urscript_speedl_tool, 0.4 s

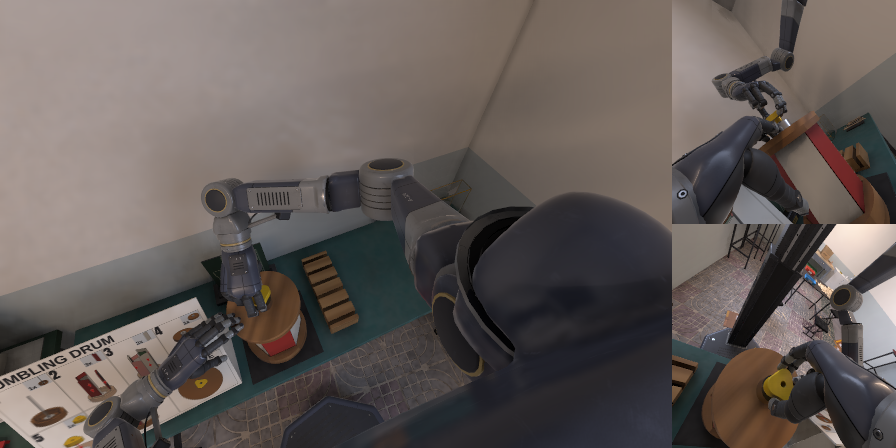R -173 604 262, 0 100 0, 19 0 -98, 41, tips 15 18 125, 24 75 126, 6 74 126, -10 40 66, -21 39 60. L -247 694 184, 57 60 56, -43 80 -41, 96, tips 15 12 123, 21 -108 124, 4 -109 125, -12 -107 122, -28 -104 102. Base. Camera 886, 0 79 61, 100 0 0

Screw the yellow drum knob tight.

speedl(in_tool([0.003, -0.001, 0.001, 0.01, 0.01, 0.94]), a=5) # right
rq_move(191) # right
set_thumb([0.002, 0.013, -0.004]) # right
set_index([-0.001, -0.005, -0.001]) # right
set_middle([0.000, 0.002, -0.003]) # right
set_ring([0.000, -0.001, -0.008]) # right
set_little([0.001, 0.000, -0.006]) # right
speedl(in_tool([0.000, 0.000, 0.000, 0.00, 0.00, 0.00]), a=5) # left
rq_move(16) # left
set_thumb([0.000, 0.000, 0.000]) # left
set_index([0.000, 0.003, 0.001]) # left
set_middle([0.000, 0.006, -0.002]) # left
set_ring([0.000, 0.000, 0.000]) # left
set_little([0.000, 0.000, 0.000]) # left
set_base([0.000, 0.000, 0.000])
